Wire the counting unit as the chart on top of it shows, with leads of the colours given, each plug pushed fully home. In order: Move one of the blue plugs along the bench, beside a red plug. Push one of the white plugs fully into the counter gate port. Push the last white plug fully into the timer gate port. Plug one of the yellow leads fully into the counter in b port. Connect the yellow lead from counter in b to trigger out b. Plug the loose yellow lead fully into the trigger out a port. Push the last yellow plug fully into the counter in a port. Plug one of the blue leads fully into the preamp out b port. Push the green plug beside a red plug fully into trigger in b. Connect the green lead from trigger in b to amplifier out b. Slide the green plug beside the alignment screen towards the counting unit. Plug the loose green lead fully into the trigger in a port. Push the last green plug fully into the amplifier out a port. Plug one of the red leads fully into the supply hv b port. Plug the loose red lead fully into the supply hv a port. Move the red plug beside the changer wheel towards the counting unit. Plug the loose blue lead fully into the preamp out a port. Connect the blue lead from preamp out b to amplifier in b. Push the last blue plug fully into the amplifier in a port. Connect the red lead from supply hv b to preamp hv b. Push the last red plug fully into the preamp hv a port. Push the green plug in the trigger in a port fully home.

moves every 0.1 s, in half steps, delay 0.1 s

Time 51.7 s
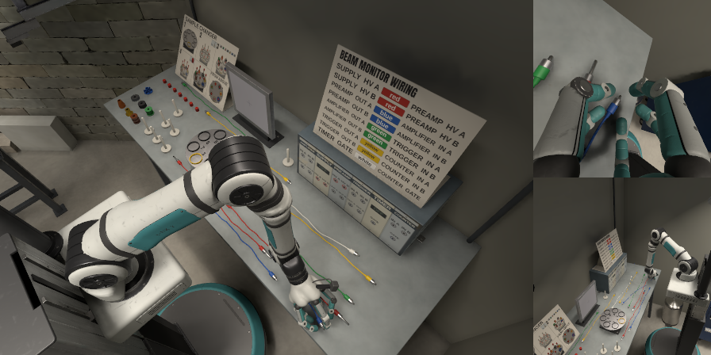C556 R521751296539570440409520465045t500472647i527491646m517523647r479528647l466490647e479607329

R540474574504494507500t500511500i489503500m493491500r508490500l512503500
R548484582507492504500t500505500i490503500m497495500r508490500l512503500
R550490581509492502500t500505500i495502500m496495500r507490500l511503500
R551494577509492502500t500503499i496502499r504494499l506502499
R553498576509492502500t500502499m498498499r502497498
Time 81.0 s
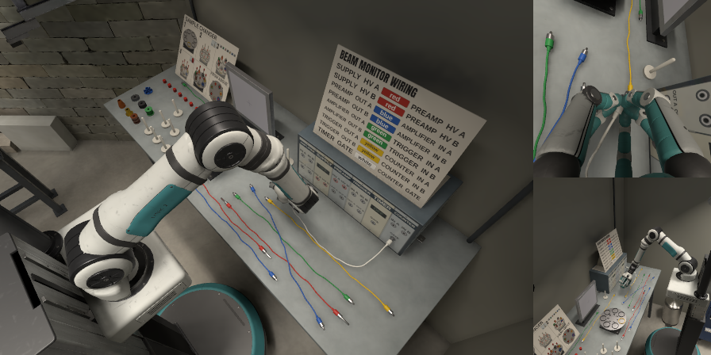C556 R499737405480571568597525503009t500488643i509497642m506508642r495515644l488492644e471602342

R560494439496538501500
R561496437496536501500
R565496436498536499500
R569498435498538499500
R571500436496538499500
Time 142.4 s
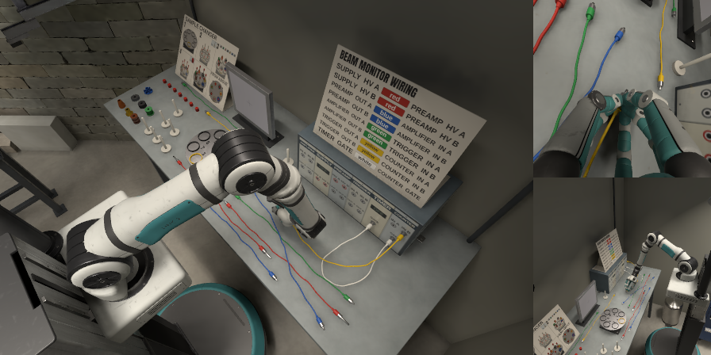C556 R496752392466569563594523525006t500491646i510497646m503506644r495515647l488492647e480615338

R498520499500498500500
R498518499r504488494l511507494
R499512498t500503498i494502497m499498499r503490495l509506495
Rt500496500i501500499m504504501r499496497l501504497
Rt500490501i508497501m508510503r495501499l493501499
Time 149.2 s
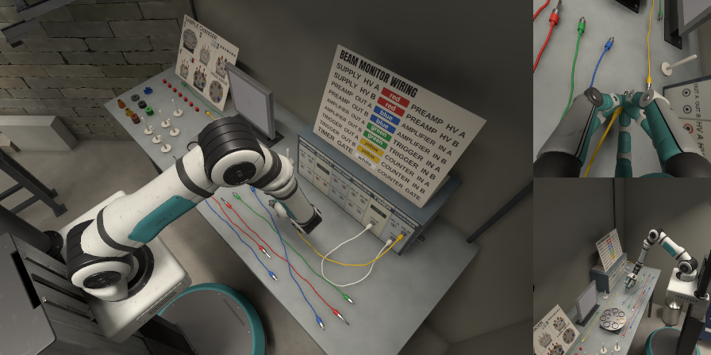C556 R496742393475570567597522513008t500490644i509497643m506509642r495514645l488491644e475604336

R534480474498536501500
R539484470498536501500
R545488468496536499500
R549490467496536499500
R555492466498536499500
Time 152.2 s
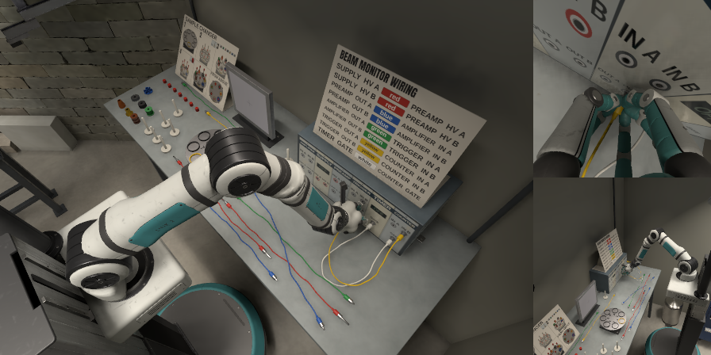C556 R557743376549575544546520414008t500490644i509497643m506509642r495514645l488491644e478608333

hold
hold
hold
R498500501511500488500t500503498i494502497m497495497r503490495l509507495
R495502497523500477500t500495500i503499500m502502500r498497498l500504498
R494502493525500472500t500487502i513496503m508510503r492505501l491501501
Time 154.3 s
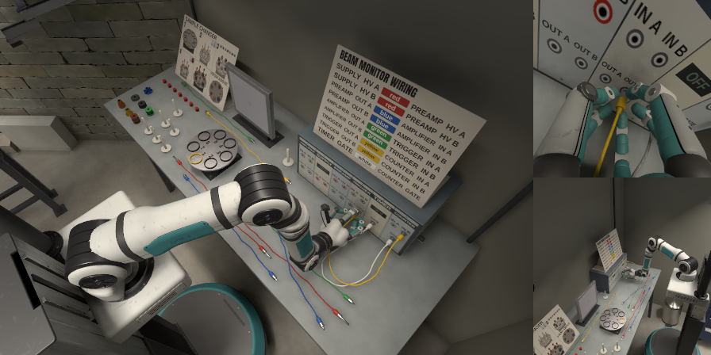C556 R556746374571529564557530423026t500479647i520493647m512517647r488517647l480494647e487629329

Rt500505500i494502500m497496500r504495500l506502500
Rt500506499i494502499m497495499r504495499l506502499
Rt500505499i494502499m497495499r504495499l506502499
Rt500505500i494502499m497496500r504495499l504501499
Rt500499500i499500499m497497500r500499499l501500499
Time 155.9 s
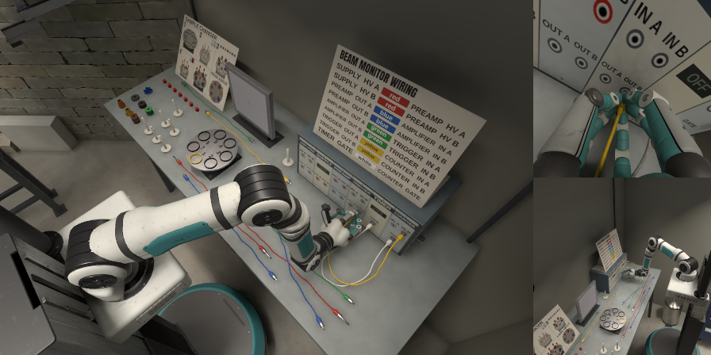C556 R556746374570530565558529424008t500488646i511496646m507509645r493510647l487496646e487629328

R509498510
R513498511
R514496513
R515498515
hold
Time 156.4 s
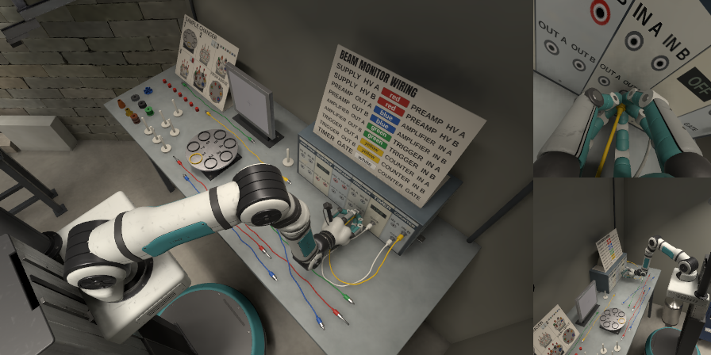C556 R557746375570531565558530424008t500488646i511496646m506509645r493510646l487496646e487629329

R511498509
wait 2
R508498506t500508496i488504493m493491494r508489493l513504493
R505498503t500499500i499500500m500499500r500499500l501500500
R504498501i501500500m500501500r500501500l499500500
R502498499r500501500
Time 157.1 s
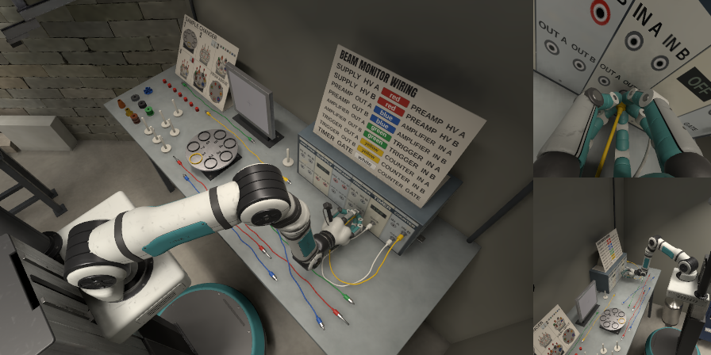C556 R557746375570531565558529424010t500486646i512496646m507510646r492511647l486495647e487629329

R499498498t500500499i501500499m500501499r500501499l500500499
R497498497t500499499m501501499r500501499l500500499
R492498494t500495499i505499499m503504499r497504499l496499499
R487496491t500497500i503499500m502503500r498502499l498499499
R484488486495500505500t500495501i506498500m503504501r496504500l495499500
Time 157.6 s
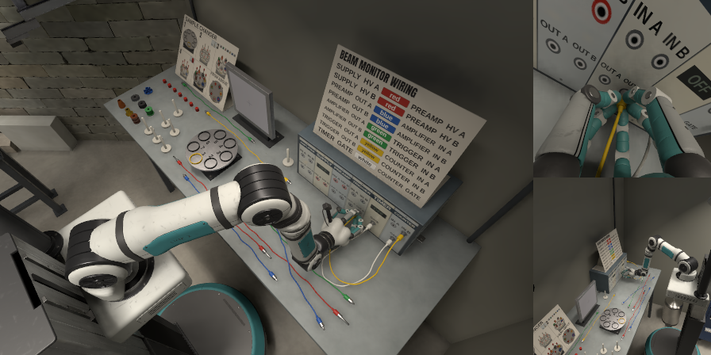C556 R556746375570531565558529424016t500483645i515495645m509512645r491513646l484495646e487628328

R480476481489500512500t500493501i507498501m505506502r495506501l494498501
R478464481484500517500t500490501i509497501m506509502r494508501l491497501
R479452483479500523500t500491500i509497501m506508501r494508500l491497500
R480442483476500526500m504506500r496505500
R479440483478502525500t500503500i498501500m499498500r502497500l503501500
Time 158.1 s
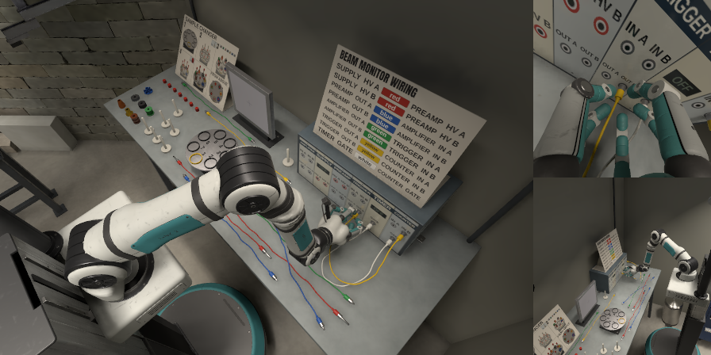C556 R551738370564549559553527420038t500472646i525492646m515521647r484522646l475492646e482613326

R476454490488514516500t500508500i493502500m495493500r505493500l508503500
R475474499498526507500t500511500i489504500m493491500r507490500l511503500
R472486510502528501500t500512500i488504500m493490500r507490500l511503500
R466490520501526498500t500504498i494502497m496495497r504495497l506502497
R458492529497524497500t500514493i480506488m488483488r513483488l520507488
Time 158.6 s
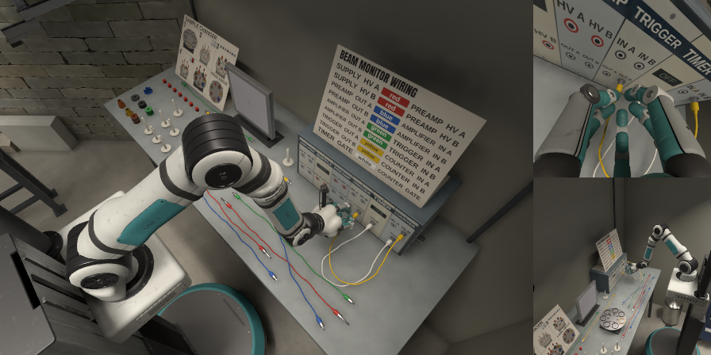C556 R543729370569559543533527410015t500484646i515495647m509513647r491512647l485495647e470596333

R452496537496522499500t500501500i498500500m499498500r501498500l502501500
R449500546496520499500t500500502i501500503l499500503
R446504551495518497500t500499503i503500503m502503503r498503503l497499503
R443508556493516496500t500512493i484506489m490486489r510486489l516505489
R442508560493514496500t500501500i499500500m499500500r500500501l501500500
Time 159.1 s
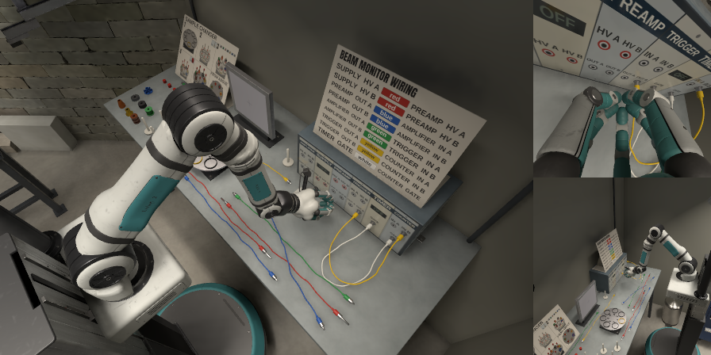C556 R531730381576559528518522404011t500486646i513496646m508511646r492510646l488496646e462594346

R441510565493514498500t500504498i494502497m496495497r504494497l506502497
R441512569493514498500t500511494i485505490m490487490r510486489l515506490
R439514571495514497500t500500501i502500501m501501501r499501500l498500501
R442516573495516497500r498503501
R444518572497518497500
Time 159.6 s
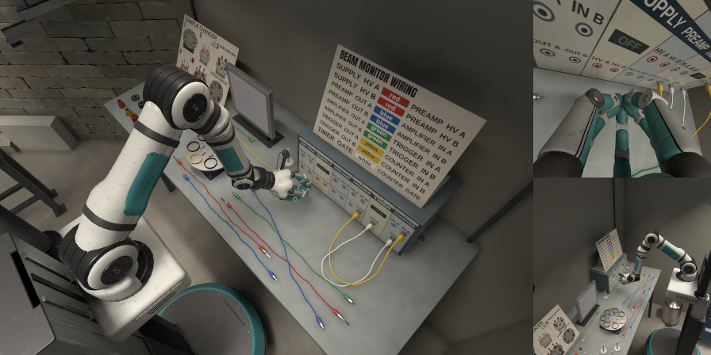C556 R515733400580558514506516401007t500488646i510497645m507509646r494509646l490496645e449598366

R441520571499518498500
R443520568501520502500
R445520568503524503500
R450522566505528505500
R455522561509530508500
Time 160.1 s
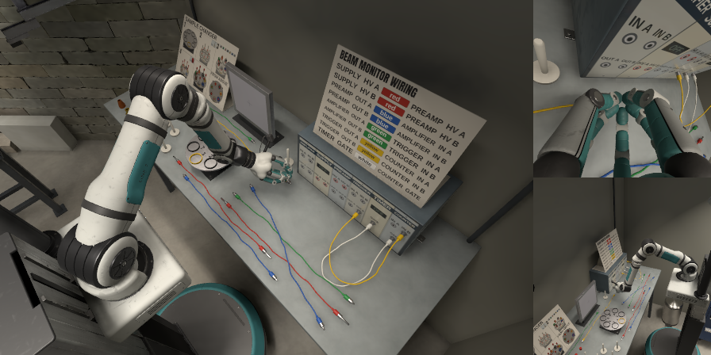C556 R500739420581558498486516402010t500487647i512496646m508511647r492511646l488496646e435608382

R459520553510530512500
R465518545510530514500
R471518537511530516500
R475516530511530518500
R480512524511530518500
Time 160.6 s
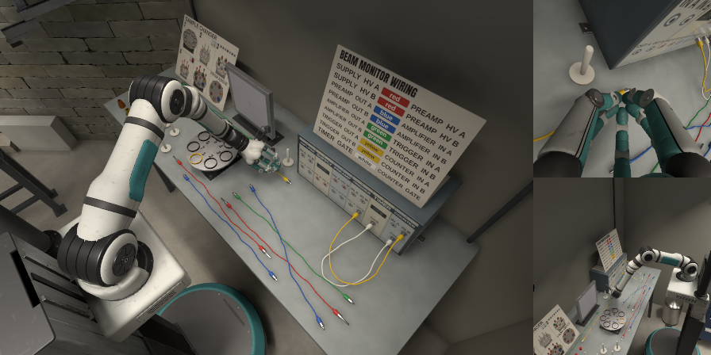C556 R489746434569570480454521414010t500487647i512496646m508511647r492511646l488496646e428619389

R485510519511530518500
R489510513510528520500
R492512509510528520500
R497508505509524518500
R500506500506520515500
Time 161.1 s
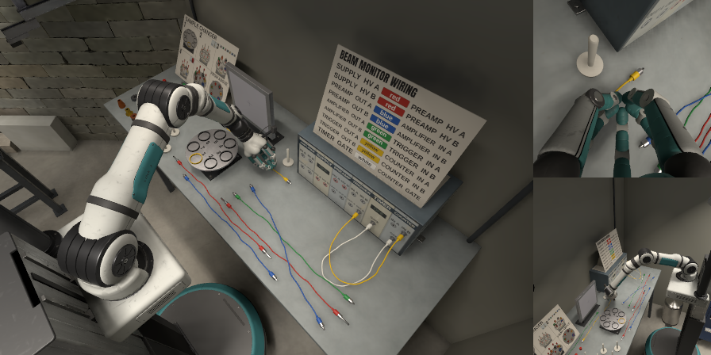C556 R486750438551581472432519430010t500487647i512496646m508511647r492511646l488496646e430623390

R499502498505512509500
hold
hold
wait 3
R501498496
R502498493
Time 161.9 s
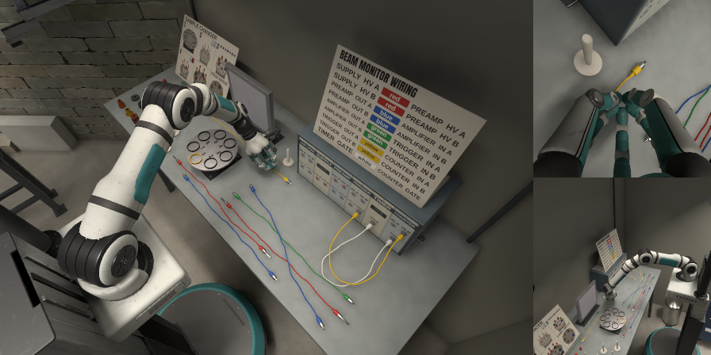C556 R486751438545585471426517435010t500487647i512496646m508511647r492511646l488496646e433624389

hold
hold
hold
R511502488
R525508478
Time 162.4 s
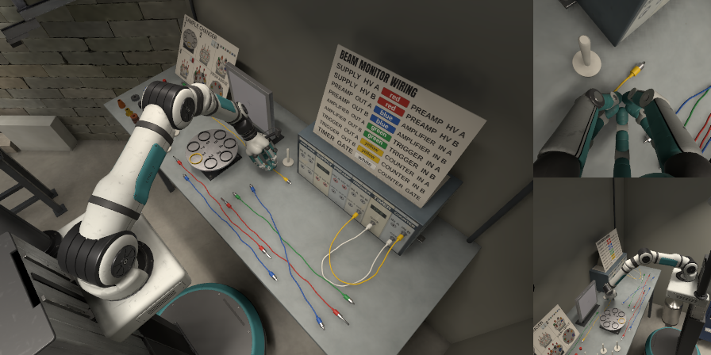C556 R486751438545585471426517435010t500487647i512496646m508511647r492511646l488496646e433624389

R530510475
R527510478501498502500
R527510478
R527510478
R516512485
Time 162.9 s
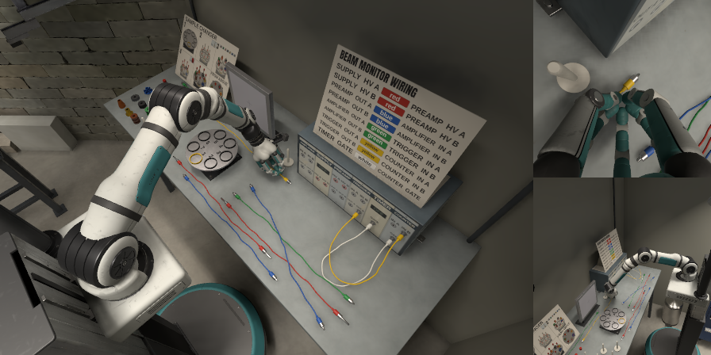C556 R493754432544585471426516435010t500487647i512496646m508511647r492511646l488496646e438625387

R507516494
R499518498
R497516497500498500500
R491508492500490500500
R488502487500482500500
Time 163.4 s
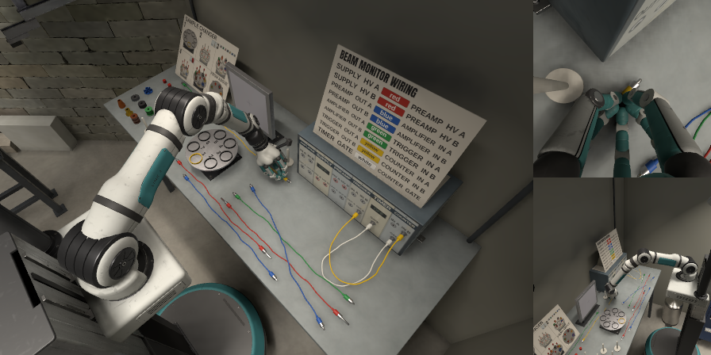C556 R495758431544585471427516434010t500487647i512496646m508511647r492511646l488496646e439628388

R486500487500478500500
R484500488500476500500
R484500488500476500500l497501502
R484500488500478500500
R484500488500478500500
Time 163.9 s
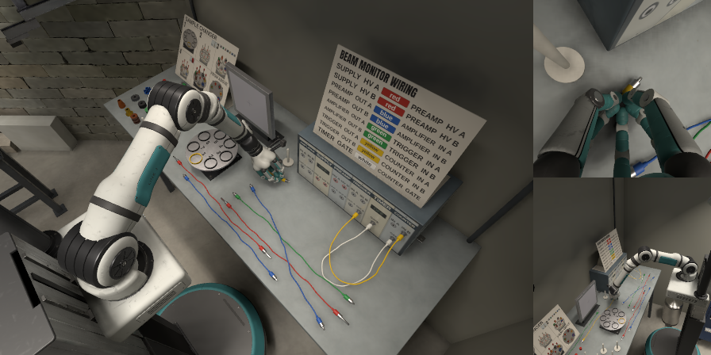C556 R492759429549585481441516421010t500487647i512496646m508511647r492511646l490495645e437622387

R486500487500478500500l496501502
R491500490500486500500
Rl495502502
hold
Rl494502502
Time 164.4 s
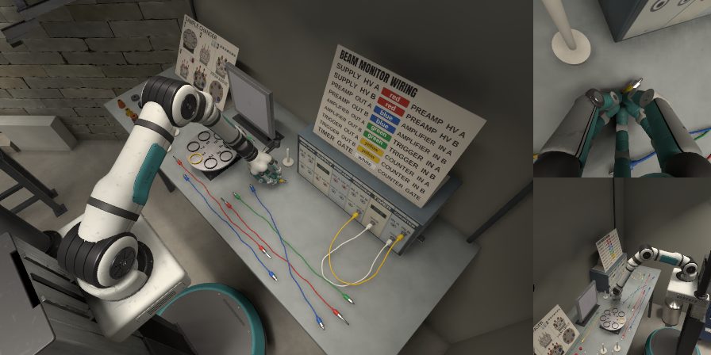C556 R489759427552585488453516413011t500487647i512496646m508511647r492511646l490496646e436618386

Rl494502503
R499498496
R499488496l493501503
R499474496t500499499i502499500m501501500r499501500l492501502
R499456498t500495499i505498500m503504500r497504500l490499501
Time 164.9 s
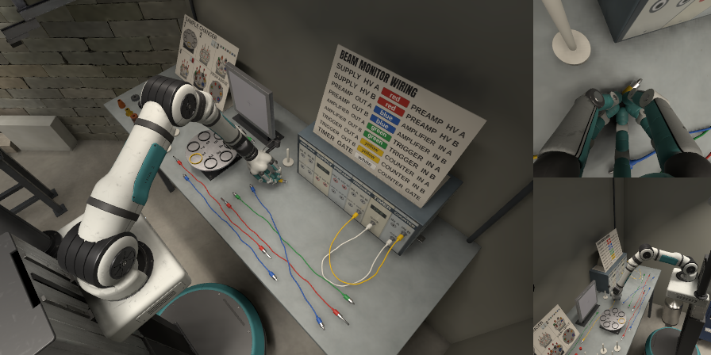C556 R489758427552585488453516413011t500487647i512496646m508511647r492511646l487497647e436617386

R496444501t500499500i501499500m501501500r499501500l500499499
R482456503495508491500t500496500i503499500m502503500r498503500l500497498
R471476508491516482500t500495500i505498500m503505500r497504500l499497498
R466496518490520478500t500491500i509497500m505508500r495507500l494497499
R468506526493520477500t500489500i511497500m507509500r493509500l491496500
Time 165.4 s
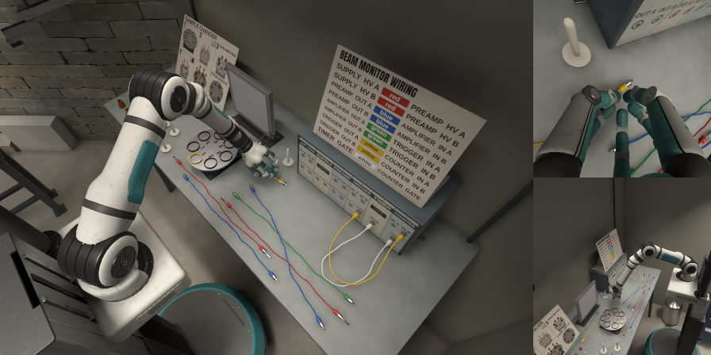C556 R486748428556581482449517415019t500482646i516495646m510514646r490514646l482495646e431612386

R480514518496518478500t500491500i509497500m506508500r494508500l492497500
R493514506497516482500
R498508501l497499500
hold
R501498498500500500500
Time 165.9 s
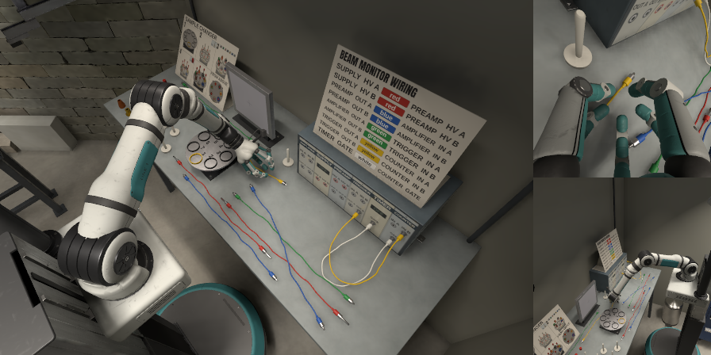C556 R482750432565570470440522423042t500471646i527491646m517524646r483523646l473491646e425625392

hold
hold
hold
hold
R517500487500508500500
R533502478500516500500
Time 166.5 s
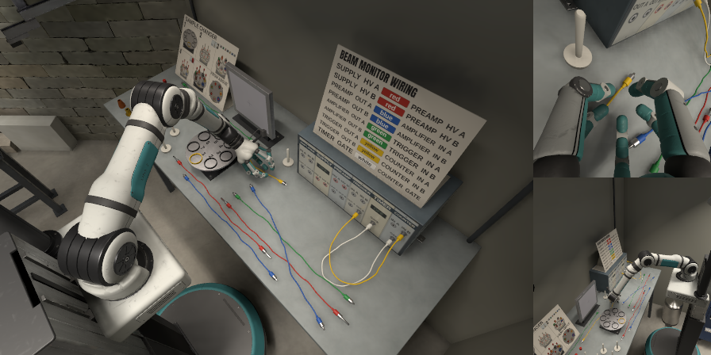C556 R482750432565570469440522423043t500471646i527491646m517524646r483524646l472491646e426625392

R541504476500518500500
R541502478502518499500
R540502478502520499500
R540502478499518498500
R529510479499510498500
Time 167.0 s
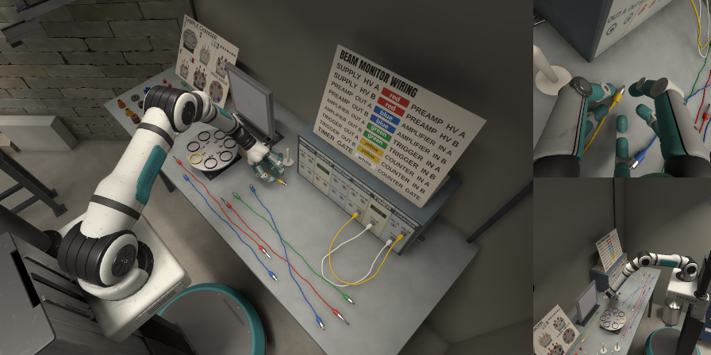C556 R492751427559570459428522434043t500471646i527491646m517524646r483524646l472491646e433629391

R518516482500504500500
R507516490
R504516493
R501512496
R501506498t500501500m499499500l501500500
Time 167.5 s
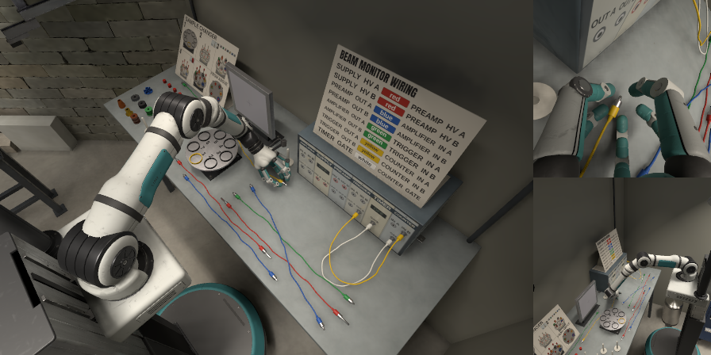C556 R497756423557569456425522438043t500471646i527491646m517524646r483524646l472491646e436634390

R499504498t500504500i497501500m497496500r502497500l504501500
R499506496t500508500i493502501m495493500r503494501l507502501
R499508496t500510500i490503501m494491500r505492501l509504501
R501508496m495494500l506503500
Rt500502499i496502498m497496498r500497499l503502498
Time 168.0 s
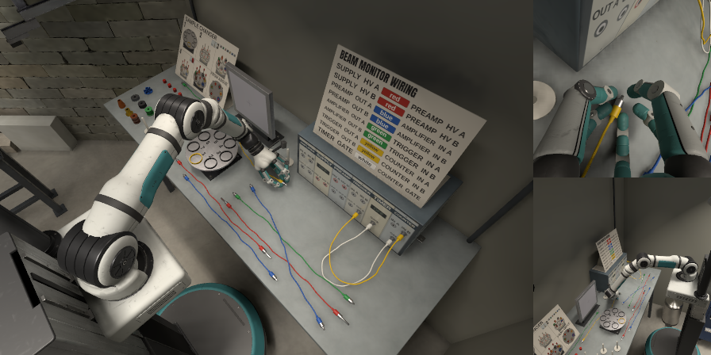C556 R497758424557569456425522438026t500479646i521493647m513517647r489518646l481492647e436636391

Rt500500498i498501497m498497497r499497498l502503497
Rt500504498i495502496m496495497r501494497l505504497
R499500496i495501498r501494498l505504498
R499498496t500505499i495502498m497495498r502493498l507505498
R499488498t500506498i492503497m495493497r504490496l510507495
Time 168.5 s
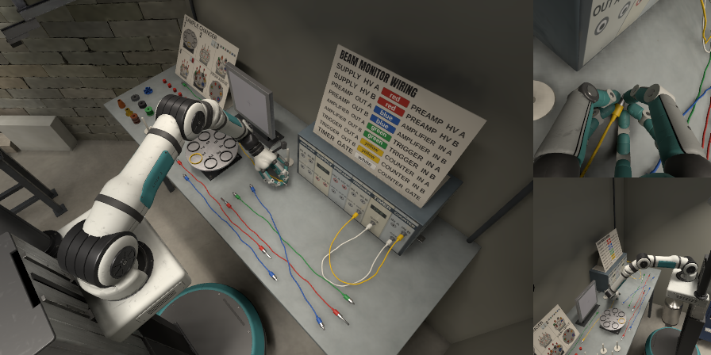C556 R497758423557570456425522438017t500484644i515495644m508512644r492516645l484492645e436636391

R499476498t500504499i495502498m497495498r502491496l508506496
R499466498t500505498i494502497m496495497r503489495l509507494
R499460496t500504498i494502497m497495496r503489494l509507494
R499454498t500505497i493503496m496494496r504487494l511508493
R501448496499498498500l510508494
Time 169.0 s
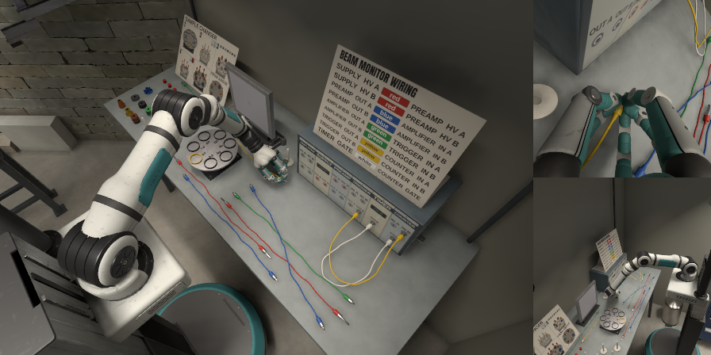C556 R497752423557569456425522438009t500488643i510496642m505508642r495515644l488492644e436630390

R509444479496488495500l510508494
R517444458491478490500t500504498r503488494
R529452435489476491500
R537464419488480493500
R541474409488486495500
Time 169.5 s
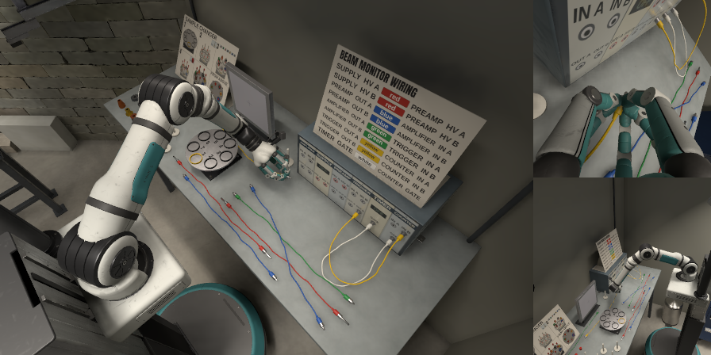C556 R501738416566564461436522427008t500488643i510496642m505507642r495515645l488492645e435615385

R540478407489492497500
R540480407491494498500
R542484407491496498500
R544490406492498500500
R544492406494498502500
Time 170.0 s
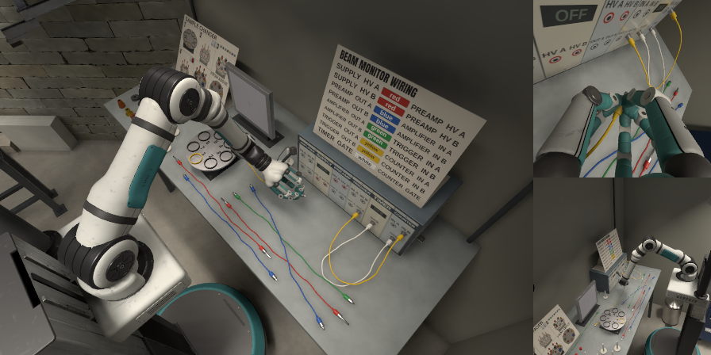C556 R512732391571559462443517420008t500488643i510496642m505507642r495515645l488492645e443605375

R543490404496498501500
R543492402496500501500
R542494407
R541496409499498502500
R543496409
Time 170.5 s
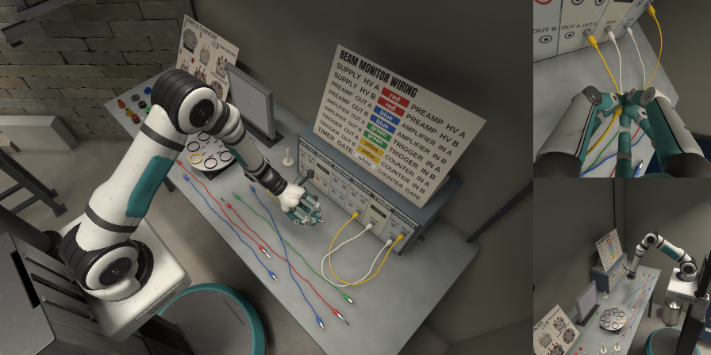C556 R524731365571558460444512418008t500488643i510496642m505507642r495515645l488492645e454600363

R544496406501498502500
R544498406503496503500
R544498406505492503500
R543500417505486503500
R537502433505480505500
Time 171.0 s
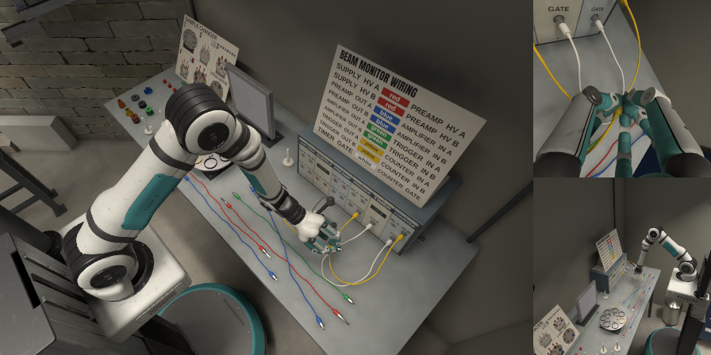C556 R536730340571561464447512416008t500488643i510496642m505507642r495515645l488492645e464596346

R527502463506472507500
R516502491504468507500
R509502516504466505500
R502502535504464505500
R497502547502464506500
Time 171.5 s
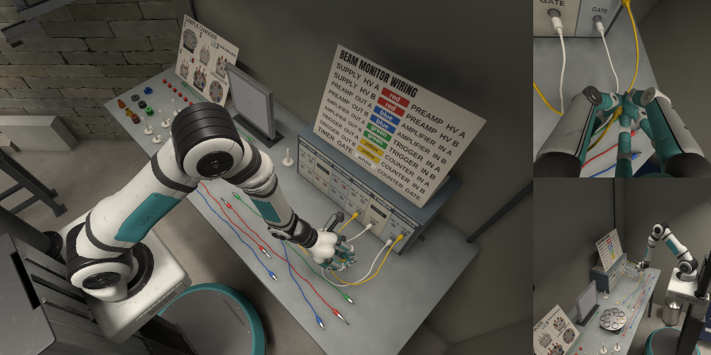C556 R543732334574566485469513406008t500488643i510496642m505507642r495515645l488492645e468593333

R495502554502466506500
R495502562502464506500
R495504568500464506500
R496508572499464504500
R496512574499464504500
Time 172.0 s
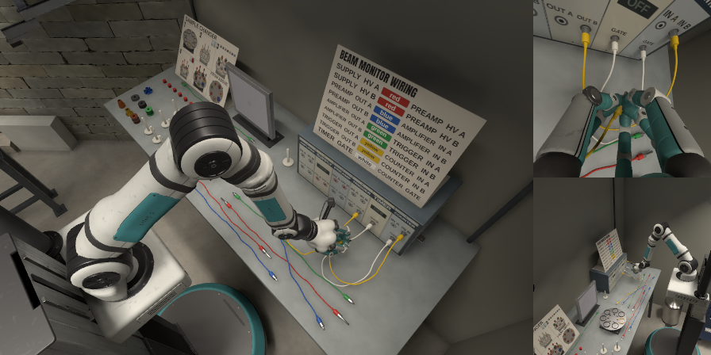C556 R542733350570570510501513401008t500488643i510496642m505507642r495515645l488492645e467593333

R502514574499464502500
R508518571498464501500
R513522569496464501500
R521526565494466502500
R523524550496472499500
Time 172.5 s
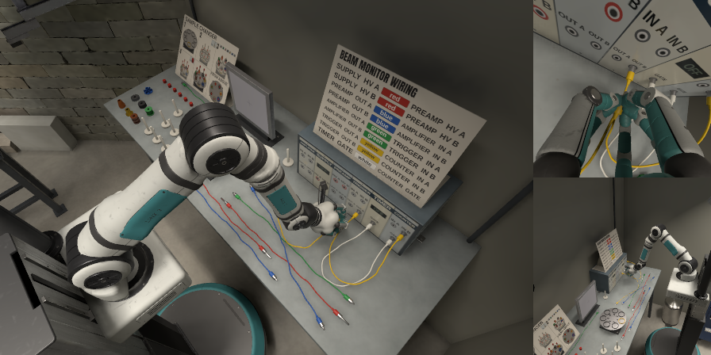C556 R544739373561573532537510407008t500488643i510496642m505507642r495515645l488492645e471600339

R518520532498480499500
R509510516499490498500
R501502504500496500500
hold
hold
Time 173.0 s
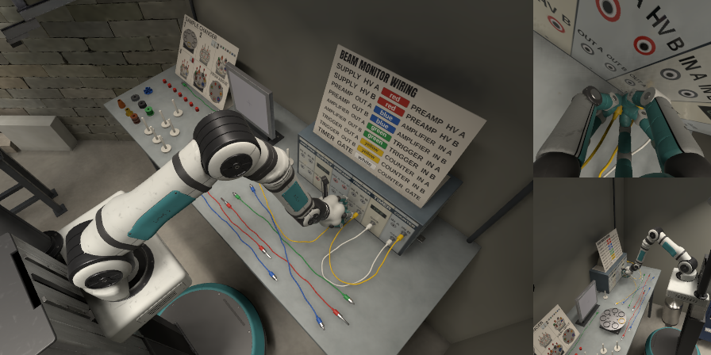C556 R547743380557573537548507413008t500488643i510496642m505507642r495515645l488492645e473604340

hold
hold
R500498500
R499498502
hold
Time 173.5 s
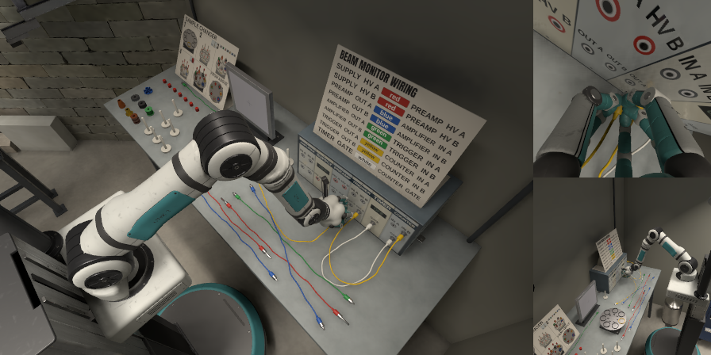C556 R548743380557573537548507413008t500488643i510496642m505507642r495515645l488492645e473604340

hold
hold
hold
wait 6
R506498507501502498500
R514500513503504497500
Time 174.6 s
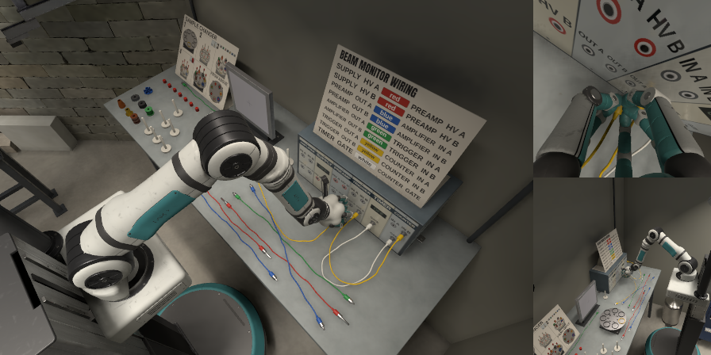C556 R548743380557573537548507412008t500488643i510496642m505507642r495515645l488492645e473604340

R512500513
R506500507
R505496505
R505496505
R506494507
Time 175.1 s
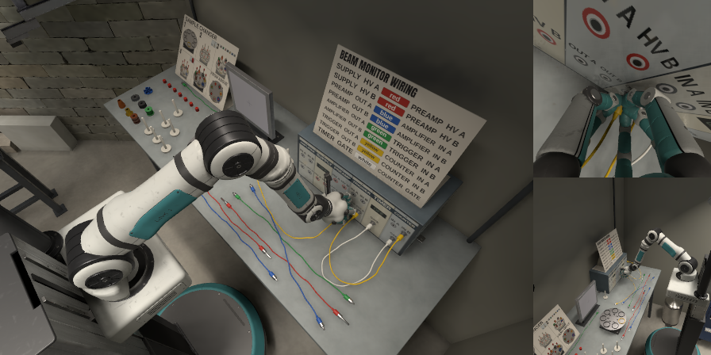C556 R550743383558572537547508412008t500489643i510496642m505507642r495515645l488492645e474606341

R506494507
hold
hold
hold
hold
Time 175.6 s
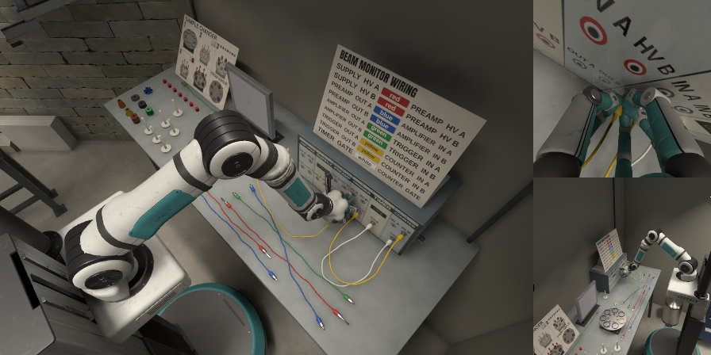C556 R551743384558572537546508412008t500489643i509496642m504507642r495515645l488492645e473606342

hold
hold
hold
hold
hold
R499500498509498487500r504489494l510507494
